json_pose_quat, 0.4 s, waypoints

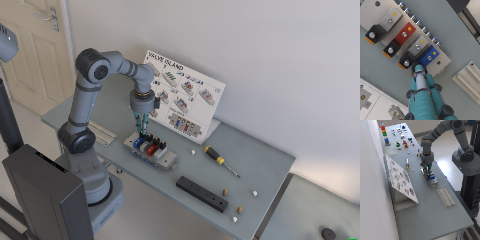R 434 58 963, 1 -1 -100, -100 5 -1, 15. Base. Camera -434 -607 2087, 63 35 -69, 55 -83 7
{"arm": {"position": [0.434, 0.058, 0.963], "rotation": [0.001, -0.690, 0.724, -0.005], "gripper": 0.015}, "base": [0.000, 0.000, 0.000]}

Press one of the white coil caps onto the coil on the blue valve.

{"arm": {"position": [0.434, 0.058, 0.955], "rotation": [-0.001, -0.690, 0.724, -0.003], "gripper": 0.000}}
